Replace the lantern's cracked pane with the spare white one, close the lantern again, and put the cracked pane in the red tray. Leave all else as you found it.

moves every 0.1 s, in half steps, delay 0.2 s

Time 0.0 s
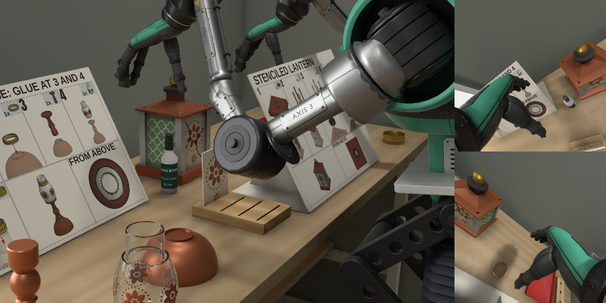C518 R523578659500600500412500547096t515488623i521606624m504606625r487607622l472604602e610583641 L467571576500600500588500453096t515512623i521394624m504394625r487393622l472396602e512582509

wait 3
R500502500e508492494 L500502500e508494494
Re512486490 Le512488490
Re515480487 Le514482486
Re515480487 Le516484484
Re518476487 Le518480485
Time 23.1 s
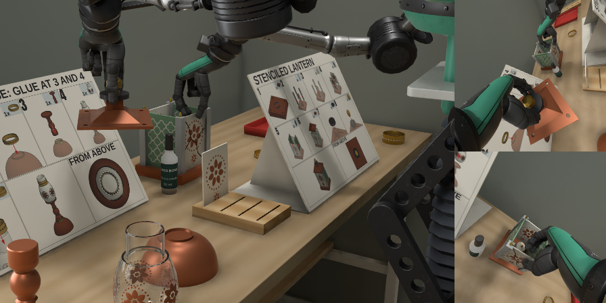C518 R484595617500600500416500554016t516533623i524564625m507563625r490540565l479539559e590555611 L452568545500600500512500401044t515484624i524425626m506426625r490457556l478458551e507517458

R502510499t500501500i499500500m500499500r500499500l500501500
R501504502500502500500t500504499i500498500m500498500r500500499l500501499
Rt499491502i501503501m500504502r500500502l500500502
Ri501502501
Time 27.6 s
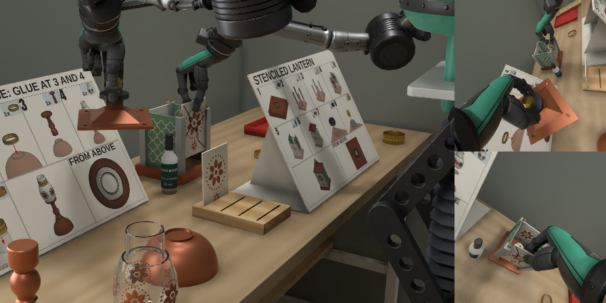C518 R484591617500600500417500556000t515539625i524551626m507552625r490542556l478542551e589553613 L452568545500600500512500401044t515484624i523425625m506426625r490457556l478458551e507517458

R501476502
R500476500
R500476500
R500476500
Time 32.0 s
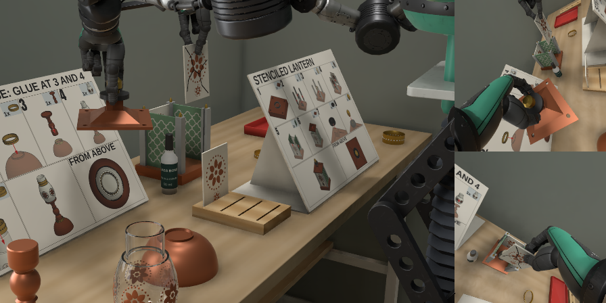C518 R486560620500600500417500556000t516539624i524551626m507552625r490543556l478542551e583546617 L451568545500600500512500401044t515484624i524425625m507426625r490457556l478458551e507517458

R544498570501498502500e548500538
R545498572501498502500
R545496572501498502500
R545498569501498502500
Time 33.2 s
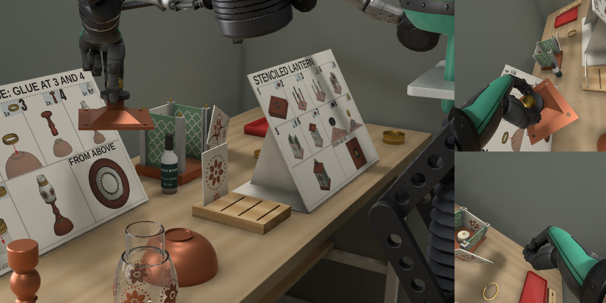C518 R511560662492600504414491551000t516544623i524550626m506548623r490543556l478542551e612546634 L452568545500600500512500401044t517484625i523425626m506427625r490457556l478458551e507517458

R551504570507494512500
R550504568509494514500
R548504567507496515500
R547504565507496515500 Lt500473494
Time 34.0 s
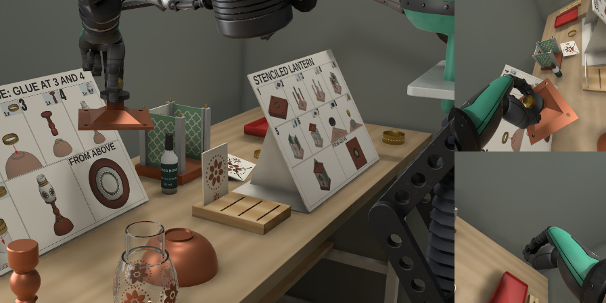C518 R530561690472595514415469542000t516544623i524550626m506548623r490543556l478542551e635544636 L452568545500600500512500401044t516484625i523425626m506426624r490457556l478458551e507517458

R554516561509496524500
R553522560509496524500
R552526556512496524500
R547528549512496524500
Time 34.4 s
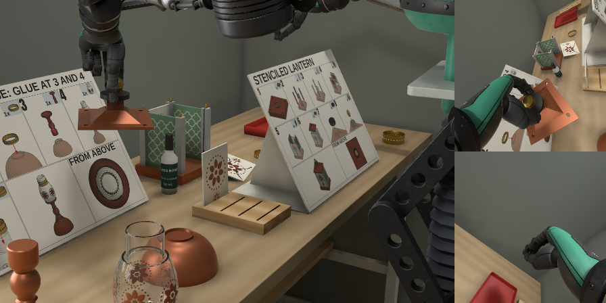C518 R540564703457589518419453537000t516544623i524550626m506548623r490543556l478542551e643544634 L452568545500600500512500401044t516484625i523425626m506426624r490457556l478458551e507517458

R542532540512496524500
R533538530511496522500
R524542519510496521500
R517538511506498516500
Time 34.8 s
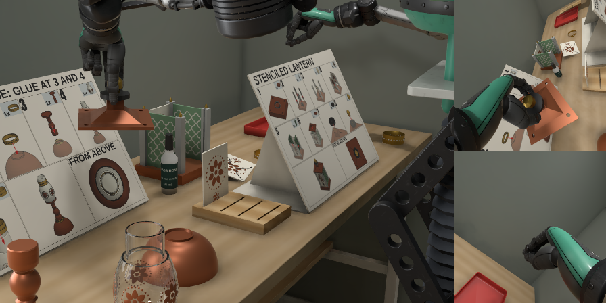C518 R549569713443578523428438530000t516544623i524550626m506548623r490543556l478542551e642549629 L452568545500600500512500401044t516484625i523425626m506426624r490457556l478458551e507517458

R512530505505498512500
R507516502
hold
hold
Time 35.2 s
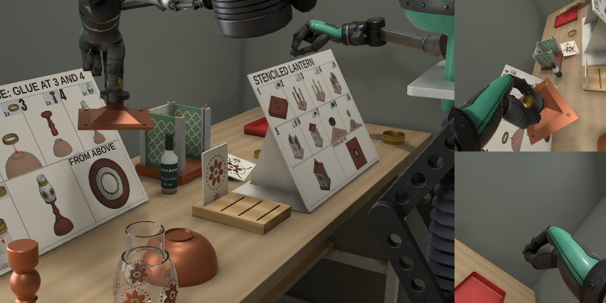C518 R551576715434571525434429526000t516544623i524550626m506548623r490543556l478542551e636554625 L452568545500600500512500401044t516484625i523425626m506426624r490457556l478458551e507517458

R500500500
R502504499
R503512500e486520493 L500496500e497502497
R503520500e481534490 Le496508495
R500528500e479542491 Le495518494
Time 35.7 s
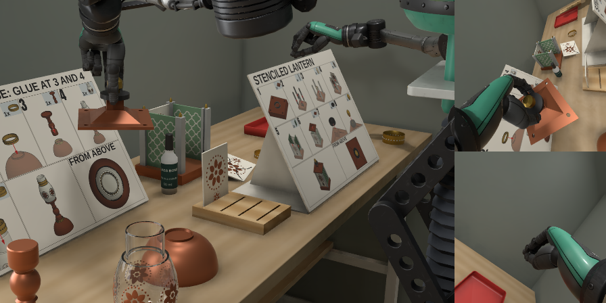C518 R552577715434571525434429526000t516544623i524550626m506548623r490543556l478542551e635555625 L452568545500600500512500401044t516484625i523425626m506426624r490457556l478458551e507517458

R498528501e485542494 L500494500t499473494e495522494
R500534500e486546493 Le495524494
R499540498e488550495 Le493528495
R500540500e488550495 Le493530495
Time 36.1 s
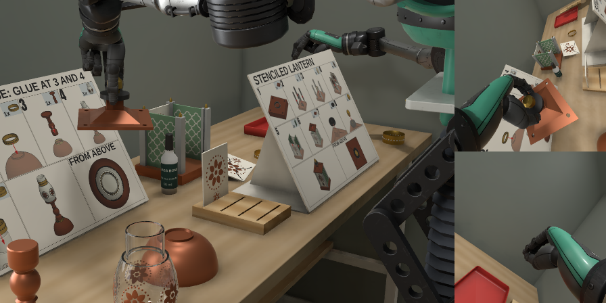C518 R552583716434571525434430526000t516544623i524550626m506548623r490543556l478542551e631562623 L452568545500600500512500401044t515484624i523425626m506426625r490457556l478458551e506520457

R500540500e489550496 Le492530496
R500540500e489548496 Lt502473494e492530496
R500536500e489546496 L500498500e493528498
R501530502e490540498 Le493526498
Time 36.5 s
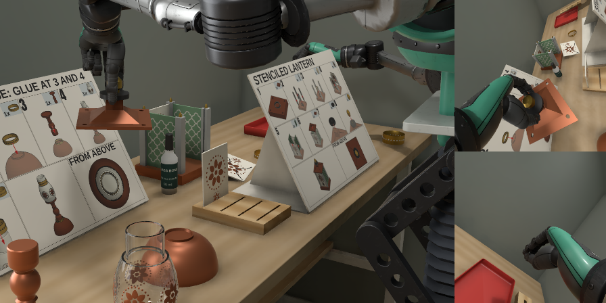C518 R552592716434571525434430526000t516544623i524550626m506548623r490543556l478542551e629572622 L452568545500600500512500401044t514484624i523425626m506426625r490457556l478458551e504526456

R503526500e492534496 Le494522500
R502520499e492526496 Le494516500
R500512500 L500498500
R500504500501500502500
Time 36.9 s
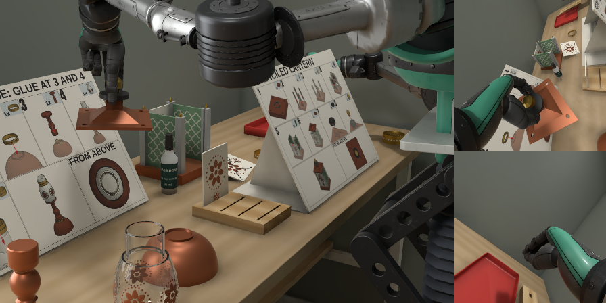C518 R552598716434571525434430526000t516544623i524550626m506548623r490543556l478542551e627581621 L452568545500600500512500401044t514484624i523425626m506426625r490457556l478458551e503532455

hold
Lt503473494
R500500500
hold
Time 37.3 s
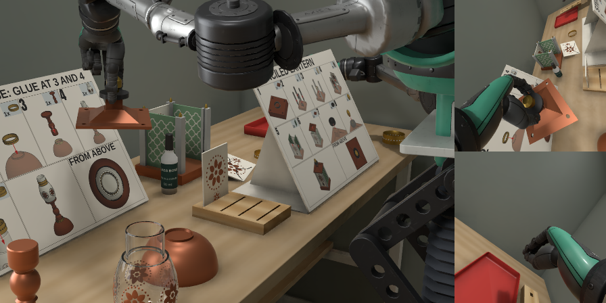C518 R552599716434570526435429526000t516544623i524550626m506548623r490543556l478542551e626582621 L452568545500600500512500401044t514484624i523425626m506426625r490457556l478458551e503532455

hold
R501488502498500494500t501513495i498493497m499496498l500500501
R501474504497500490500t500500498i500504499m500507500r500498504
R499456508493500482500t499484501i500514500m501519502r500497508l501498505
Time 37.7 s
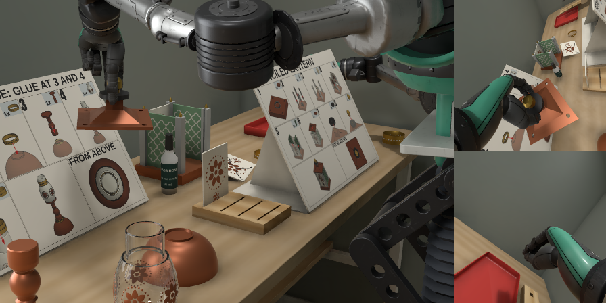C518 R552599716434571525434429526000t516544623i524550626m506548623r490543556l478542551e626582621 L451568545500600500512500401044t515484625i523425626m506426624r490457556l478458551e503532455

R498448510491500476500t499479502i500517500m500515501r500499505l501497507
R496440511490500472500i500515500m500514501r500500503
R494442508488500471500r500500502l500500504
R490448503488500471500l500500502
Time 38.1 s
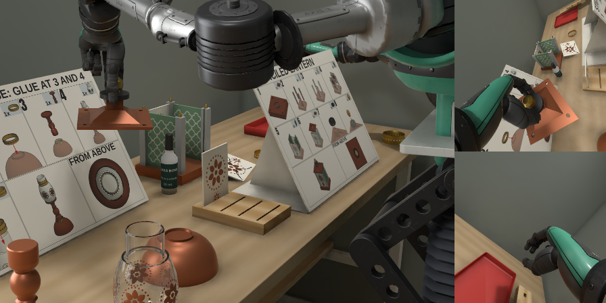C518 R552590717444580522425440529022t515528624i524566625m506564625r490541562l479539557e630579626 L452568545500600500512500401044t515484625i523425626m506426624r490457556l478458551e503532455

R489456499488500471500r500500502
R485460492488500471500r500500502
R480464486487500469500
R472468476487500469500
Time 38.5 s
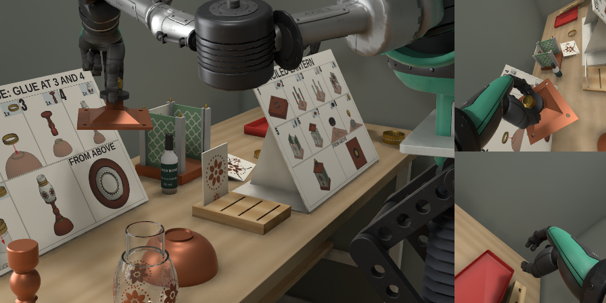C518 R550581718462591515415460533032t515523625i524571625m506570625r490541565l478539559e632569635 L452568545500600500512500401044t515484625i523425626m506426624r490457556l478458551e503532455

R469470469487500469500
R466474463487500469500
R465478459488500471500
R464484457488500471500
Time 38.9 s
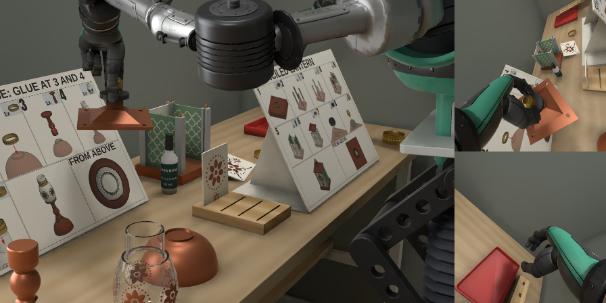C518 R545575712483598506408482536032t515523625i524571625m506570625r490541566l478539559e630560643 L452568545500600500512500401044t515484625i523425626m506426624r490457556l478458551e503532455

R461490454490498472500
R462494451490498472500
R459500448491500474500
R455506444491500474500
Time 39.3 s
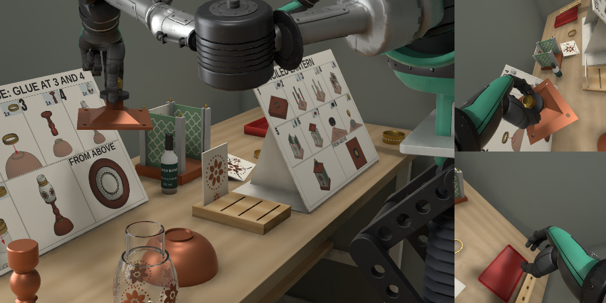C518 R538572701507600498407507536032t515523625i524571625m506570625r490541566l478539559e619553648 L452568545500600500512500401044t515484625i523425626m506426624r490457556l478458551e503532455

R453512438488498473500
R449514430489498475500
R448516426489498475500
R447520425491498476500
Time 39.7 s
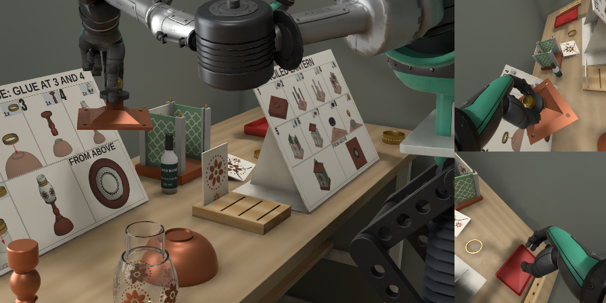C518 R530574691523597491409525534032t515523625i524571625m506570625r490541566l478539559e610552648 L452568545500600500512500401044t515484625i523425626m506426624r490457556l478458551e503532455

R447522425491500476500
R450524425492500478500
R452524428493500482500
R455526431494498484500
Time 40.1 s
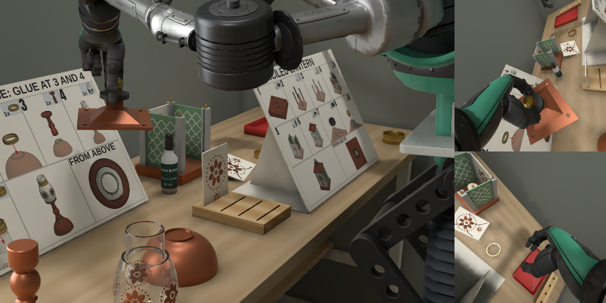C518 R520578675539591485415542532032t515523625i524571625m506570625r490541566l478539559e596551644 L451568545500600500512500401044t515484625i523425626m506426624r490457556l478458551e503532455

R455526434496498485500
R457530434494500487500
R459534435495500488500
R460540437497500490500
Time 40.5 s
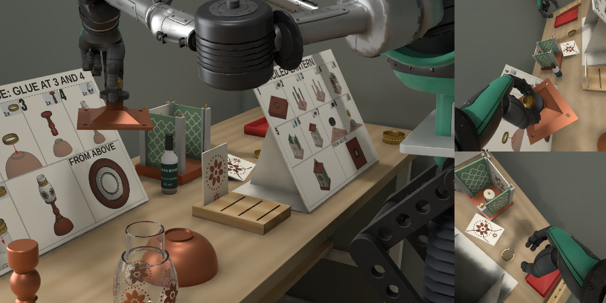C518 R510584659550584482421554529032t515523625i524571625m506570625r490541566l478539559e582551637 L451568545500600500512500401044t515484625i523425626m506426624r490457556l478458551e503532455

R458540438498500491500
R463538440496500493500
R466536445498500494500
R475530458
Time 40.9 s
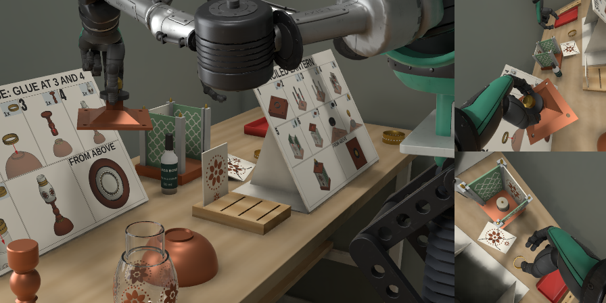C518 R503591648556581480424559528032t515523625i524571625m506570625r490541566l478539559e576551632 L451568545500600500512500401044t515484625i523425626m506426624r490457556l478458551e503532455

R483520470499500498500
R491510484
hold
hold
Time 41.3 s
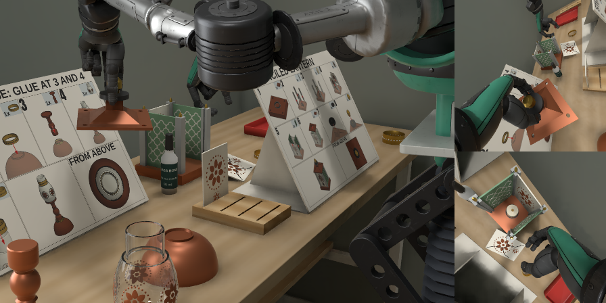C518 R499597640558579479426562527032t515523625i524571625m506570625r490541566l478539559e570551626 L451568545500600500512500401044t515484625i523425626m506426624r490457556l478458551e503532455

hold
Re505498512
Re508488522
Re509476529
Re510466528
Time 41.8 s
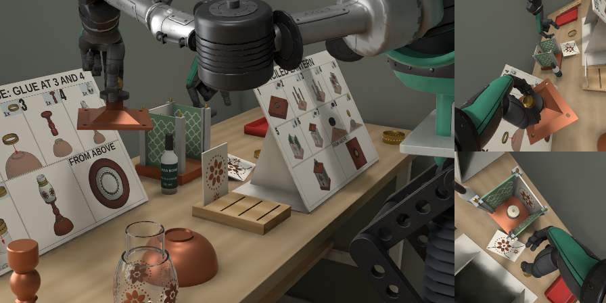C518 R498597640558579479426562527032t515523625i524571625m506570625r490541566l478539559e570551626 L451568545500600500512500401044t515484625i523425626m506426624r490457556l478458551e503533455

Re509464526
Re507464523
Re505464522
Re503462519
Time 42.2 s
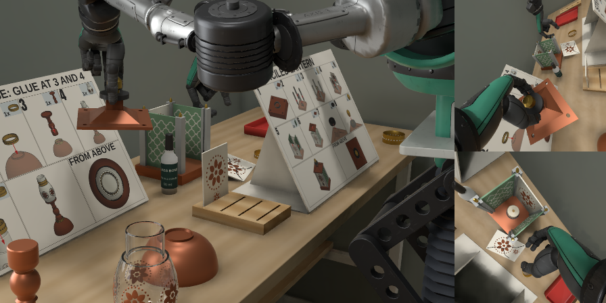C518 R498597640558579479426562527032t515523625i524571625m506570625r490541566l478539559e572545631 L451568545500600500512500401044t515484625i523425626m506426624r490457556l478458551e503533455

Re503460516
Re500458513
Re498458510
Re498458507
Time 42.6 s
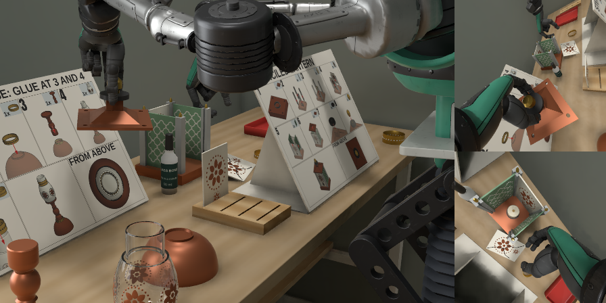C518 R498597640558579479426562527032t515523625i524571625m506570625r490541566l478539559e572538635 L451568545500600500512500401044t515484625i523425626m506426624r490457556l478458551e503533455

Re495458504
Re494458500
Re492458496
Re490458495
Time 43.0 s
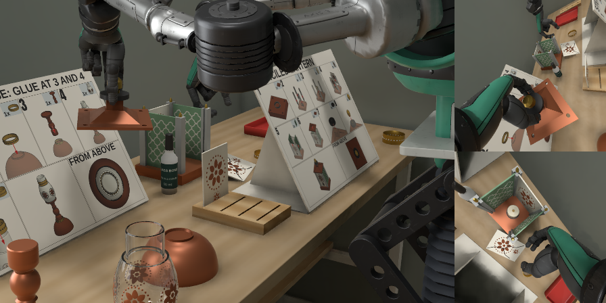C518 R499597640558579479426562527032t515523625i524571625m506570625r490541566l478539559e572529637 L451568545500600500512500401044t515484625i523425626m506426624r490457556l478458551e503533455

Re491462492
Re488462489
Re487460485
Re487468485
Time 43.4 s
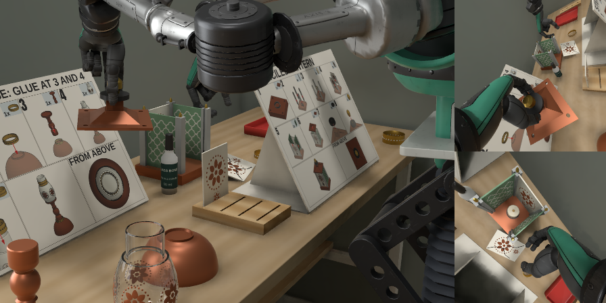C518 R499597640558579479426562527032t515523625i524571625m506570625r490541566l478539559e570521636 L452569545500600500512500401044t515484625i523425626m506426624r490457556l478458551e502533455

hold
hold
hold
hold
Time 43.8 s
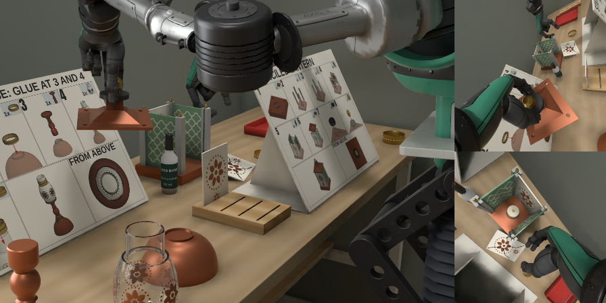C518 R498597640558579479426562527032t515523625i524571625m506570625r490541566l478539559e567515633 L451568545500600500512500401044t515484625i523425626m506426624r490457556l478458551e502533455

R500508500
R500516497
R502528496500498500500
R502534496e501532502
R502544496500498500500
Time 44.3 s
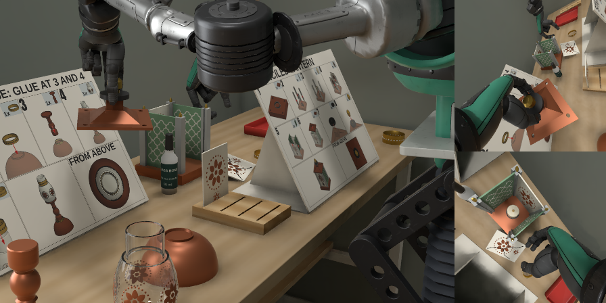C518 R498598640558579479426562527032t515523625i524571625m506570625r490541566l478539559e567516633 L451568545500600500512500401044t515484625i523425626m506426624r490457556l478458551e503533455

R503546497500498500500
R500546494501496502500
R500540494
R502532496500498500500
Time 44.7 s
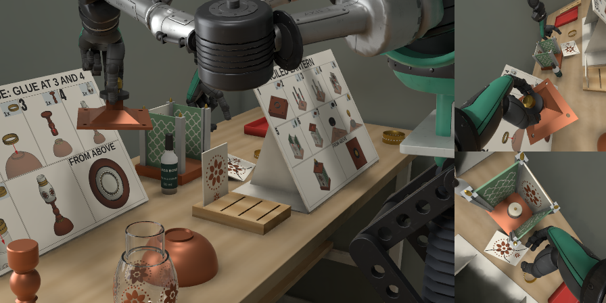C518 R499607639559578480426562526032t515523625i524571625m506570625r490541566l478539559e567523632 L452568545500600500512500401044t515484625i523425626m506426624r490457556l478458551e503533455

R502524499
hold
hold
hold
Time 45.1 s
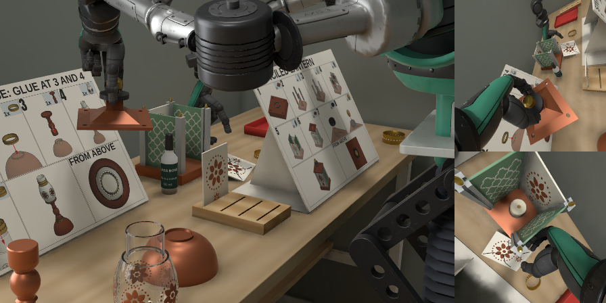C518 R499614638559579480425562525032t515523625i524571625m506570625r490541566l478539559e565527630 L451568545500600500512500401044t515484625i523425626m506426624r490457556l478458551e503533455

hold
R501504502
R501510502
R502518499
R502522499
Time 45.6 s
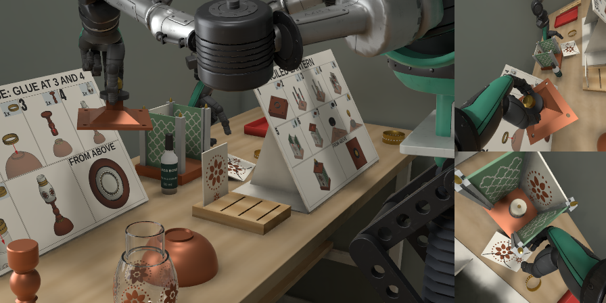C518 R499614638559579481425562525032t515523625i524571625m506570625r490541566l478539559e565528630 L451568545500600500512500401044t515484625i523425626m506426624r490457556l478458551e503533455

R502526499
R503528500
R502526499
R502524499
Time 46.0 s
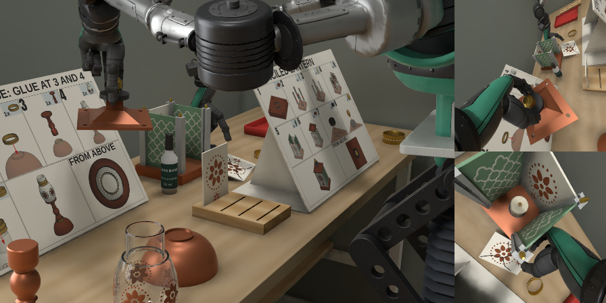C518 R499619638559579480425562525032t515523625i524571625m506570625r490541566l478539559e565531629 L451568545500600500512500401044t515484625i523425626m506426624r490457556l478458551e503533455

R500518500
R502514499
R504510499
R507508496
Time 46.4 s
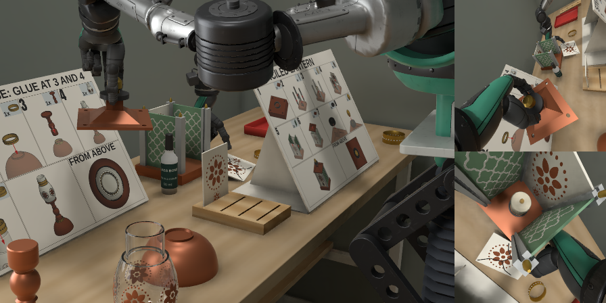C518 R499624638559579481425562525032t515523625i524571625m506570625r490541566l478539559e564535627 L451568545500600500512500401044t515484625i523425626m506426624r490457556l478458551e503533455

R510506497
R510504497
R512502498
R512500495
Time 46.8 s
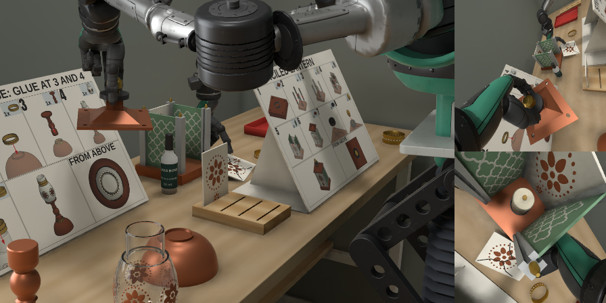C518 R500626637559579481425562525032t515523625i524571625m506570625r490541566l478539559e565535628 L451568545500600500512500401044t515484625i523425626m506426624r490457556l478458551e503533455

hold
R504500499
hold
hold
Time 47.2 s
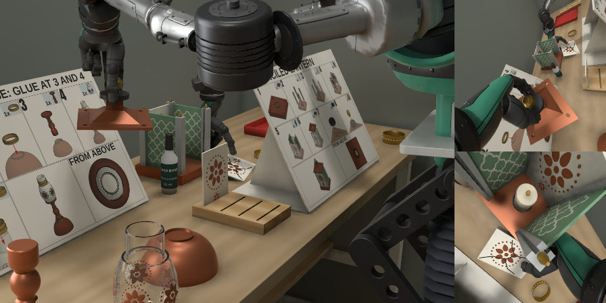C518 R502626637559579481425562525032t515523625i524571625m506570625r490541566l478539559e566534630 L451568545500600500512500401044t515484625i523425626m506426624r490457556l478458551e503533455

hold
Rt500507499i499496500m500495500
hold
Rt500506500i500496500m500495500
Rt500503500i500496500m500495500
Rt500503500i500496500m500495500
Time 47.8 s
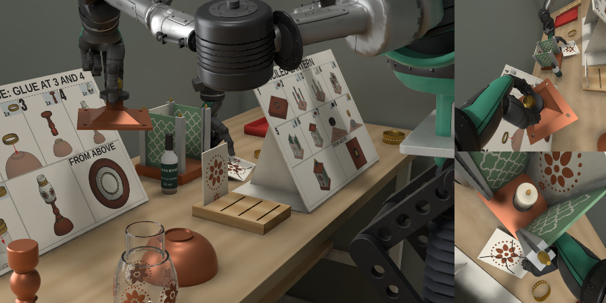C518 R502626637559579481425562525022t515529624i523567625m506566625r490541566l478539559e566534630 L451568545500600500512500401044t515484625i523425626m506426624r490457556l478458551e503533455

Rt500504500i500496500m500495500
Ri500496500m500495500
Rt499504500i500496500m500495500
Rt499504500i500495500m500495500
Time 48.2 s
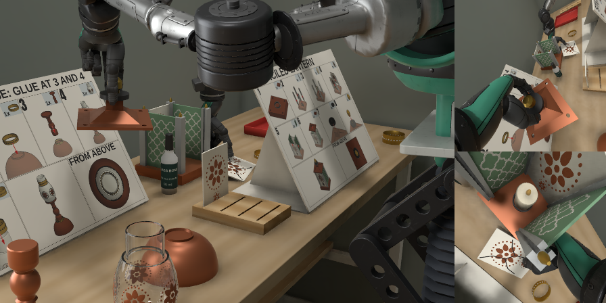C518 R502626637559579481425562525013t516533624i524562625m506560625r490541566l478539559e566534630 L451568545500600500512500401044t515484625i523425626m506426624r490457556l478458551e503533455

Rt500504500i500495500m500495500
Rt500504500i500495500m500495500
Rt500500499i500495500m500500499
Rt500502499i500498500m500498499
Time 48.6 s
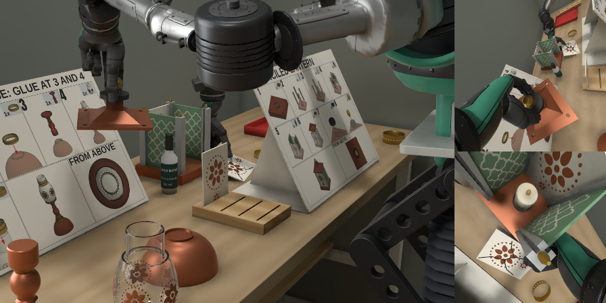C518 R502626637559579481425562525004t515536625i524556625m506555626r490541566l478539559e566534630 L451568545500600500512500401044t515484625i523425626m506426624r490457556l478458551e503533455

Rt501507498i499499499m500496498r500500499
Rt501512497i499497498m499494498r500500497l501501498
Rt501514496i499496498m499494497
Rt501512496i499495498m499493497r500500497l501500497
Rr500500497l500500498
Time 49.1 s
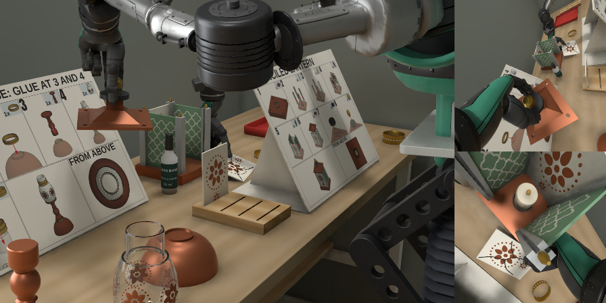C518 R502626637559579481425562525002t515537624i523555625m507554626r490541565l479539559e566534630 L451568545500600500512500401044t515484625i523425626m506426624r490457556l478458551e503533455

Rl500500498
Rt502514495i499494498m500492496r500500497l500500498
R501496502t503524490i498489496m499487493l500501498
R503494500t504529486i497486494m498485491r500501497l500501498
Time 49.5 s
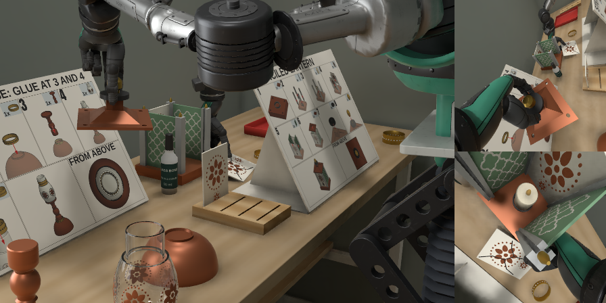C518 R502626637559579481425562525001t515538624i523554625m506553626r490540561l479540556e566534630 L451568545500600500512500401044t515484625i523425626m506426624r490457556l478458551e503533455

R503488500t504529486m498485491l500501498
R506486500t504529486r500501498l500501498
R506484500r500501498l500501498
R505482503m497485491
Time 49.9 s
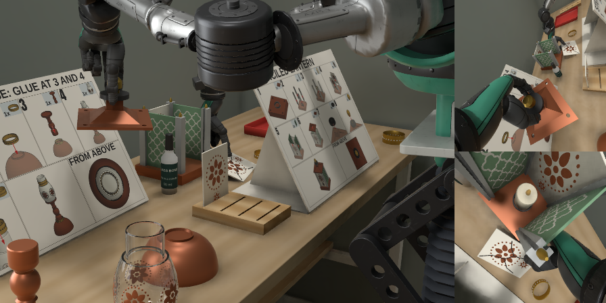C518 R503625637559578481425562525000t515540624i523553625m509553625r490541558l478541553e567533631 L451568545500600500512500401044t515484625i523425626m506426624r490457556l478458551e503533455

R504480502
R503480503
R503480503
R504482502
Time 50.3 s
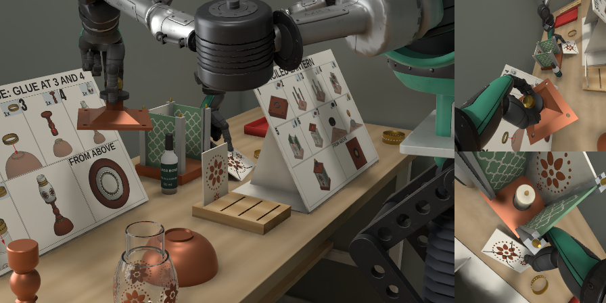C518 R504622637559579481425562525000t515540624i523552624m508552625r490542556l478542551e569530633 L451568545500600500512500401044t515484625i523425626m506426624r490457556l478458551e503533455

R504480502e504480507
R503480503
R503480503i498489495m497487493r500501500
R501482502
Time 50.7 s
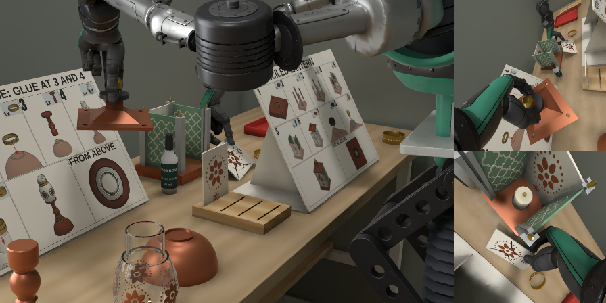C518 R504618638559579481425562525000t515539624i523552624m507551624r490542556l478542551e570527635 L451568545500600500512500401044t515484625i523425626m506426624r490457556l478458551e503533455

R503482500
R503482500
R503486503
R501490502
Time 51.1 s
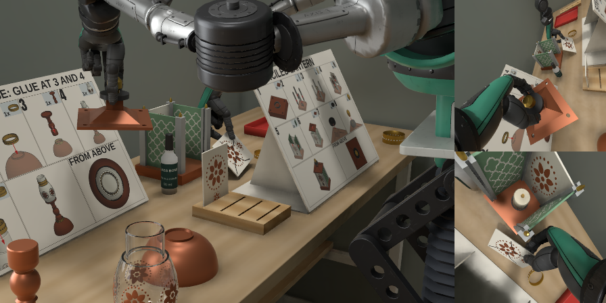C518 R505614638559579481425562525000t516539624i524552624m509551624r490543556l478542551e570524636 L451568545500600500512500401044t515484625i523425626m506426624r490457556l478458551e503533455

hold
hold
hold
hold
